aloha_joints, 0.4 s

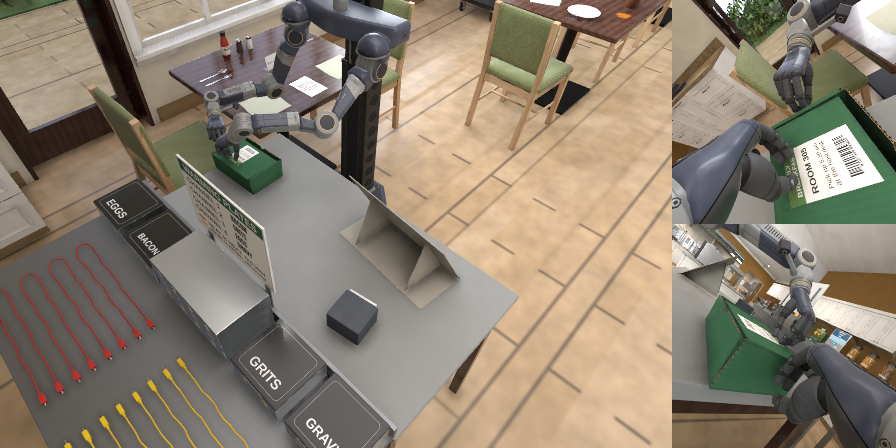R joints 49 29 -36 66 91 -75 -86, 551 -205 828, 32 53 -79, 42 67 62, 10, tips 15 35 124, 23 60 125, 6 59 125, -10 40 66, -21 39 59. L joints -1 68 -53 42 75 -69 -50, 601 -72 878, 0 0 -100, -18 98 0, 21, tips 15 -29 125, 24 -65 126, 6 -65 125, -10 -41 66, -21 -39 60. Torso joints 551. Base. Camera 1334 1194 2035, -49 -45 -75, -68 73 0
[-0.018, 1.178, -0.927, 0.737, 1.317, -1.213, -0.873, 0.22, 0.015, -0.029, 0.125, 0.024, -0.065, 0.126, 0.006, -0.065, 0.125, -0.010, -0.041, 0.066, -0.021, -0.039, 0.060, 0.847, 0.513, -0.623, 1.147, 1.590, -1.316, -1.494, 0.10, 0.015, 0.035, 0.124, 0.023, 0.060, 0.125, 0.006, 0.059, 0.125, -0.010, 0.040, 0.066, -0.021, 0.039, 0.059, 0.551, 0.000, 0.000, 0.000]

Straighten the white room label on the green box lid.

[0.001, 1.171, -0.929, 0.794, 1.303, -1.231, -0.836, 0.22, 0.015, -0.029, 0.124, 0.024, -0.065, 0.125, 0.006, -0.064, 0.125, -0.010, -0.041, 0.066, -0.021, -0.039, 0.059, 0.845, 0.509, -0.624, 1.151, 1.587, -1.310, -1.495, 0.13, 0.015, 0.033, 0.124, 0.023, 0.060, 0.126, 0.006, 0.060, 0.125, -0.010, 0.040, 0.066, -0.021, 0.039, 0.060, 0.551, 0.000, 0.000, 0.000]
